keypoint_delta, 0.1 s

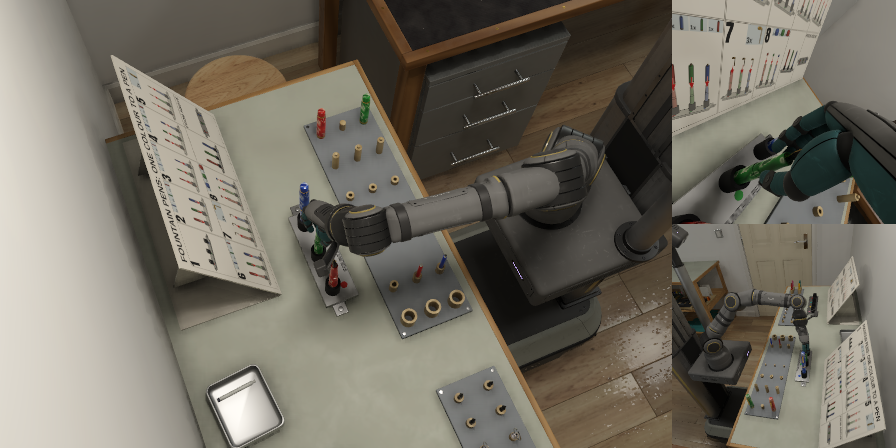R 7 1181 542, 0 100 0, -58 0 82, 21, tips 13 23 104, 18 56 105, 4 56 105. Base. Camera 2148, 3 90 43, 100 -3 0

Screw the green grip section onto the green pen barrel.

R503501500517501515481500485t500500500i500500500m499500501 B500500500
